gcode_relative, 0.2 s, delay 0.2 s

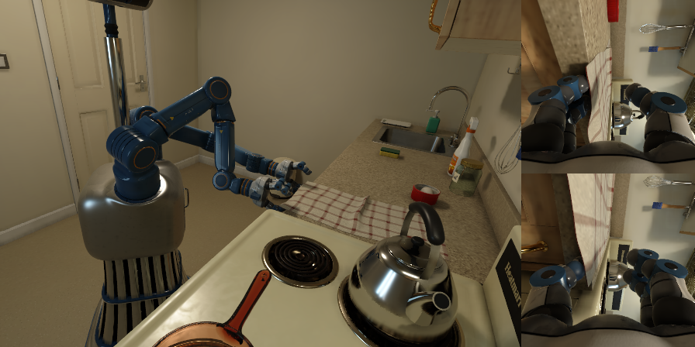R 492 -296 19, 81 -59 -7, 6 -4 100, 42, tips 0 -33 116, 15 31 118, -15 31 118. L 630 -154 18, 74 -67 -7, 5 -4 100, 42, tips 0 33 116, 15 -32 118, -15 -32 118. Camera 157 -1069 471, 28 87 -40, 96 -27 8

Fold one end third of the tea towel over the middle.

T1 G91 G1 X0.0 Y0.0 Z0.0 A0.0 B0.0 C0.0 S26.3
T1 M100 (thumb) 0.0 2.7 0.0
T1 M100 (index) 0.0 -3.4 0.0
T1 M100 (middle) 0.0 -3.1 0.0
T2 G91 G1 X0.0 Y0.0 Z0.0 A0.0 B0.0 C0.0 S27.4
T2 M100 (thumb) 0.0 -3.1 0.0
T2 M100 (index) 0.0 2.8 0.0
T2 M100 (middle) 0.0 2.8 0.0
